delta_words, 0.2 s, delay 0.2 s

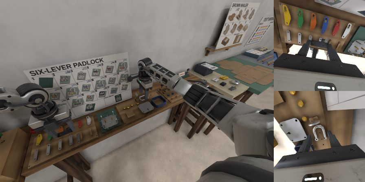R 43 446 501, 0 100 0, -43 0 90, 55. L -313 416 230, 0 100 0, 88 0 47, 57. Base. Camera 488, 0 64 77, 100 0 0

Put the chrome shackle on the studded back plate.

R left 3 down 22 near 2 ccw 2 L right 0 close 6 B500500500
